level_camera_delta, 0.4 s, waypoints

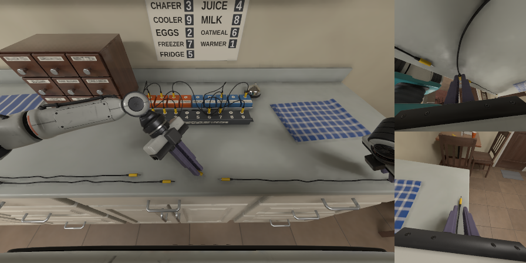R 578 401 169, 70 71 0, -1 0 -100, 17. L -2 418 193, 59 72 -35, 52 -1 85, 9. Base. Head 0 50. Camera 450, 0 77 64, 100 0 0

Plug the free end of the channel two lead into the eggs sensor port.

R500500500 L497429513525515513492 B500500500
